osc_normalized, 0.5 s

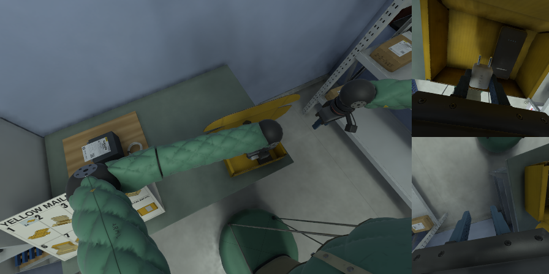R 431 -372 951, 0 0 -100, 13 99 0, 40. L 458 -80 903, 0 0 -100, -13 -99 0, 35. Base. Camera 323 188 1655, 36 -15 -92, -46 -89 -3

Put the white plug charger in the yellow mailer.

[-0.002, 0.003, 0.002, 0.000, 0.000, 0.000, 0.28, 0.005, -0.005, -0.300, 0.000, 0.000, 0.000, 0.54, 0.000, 0.000, 0.000]
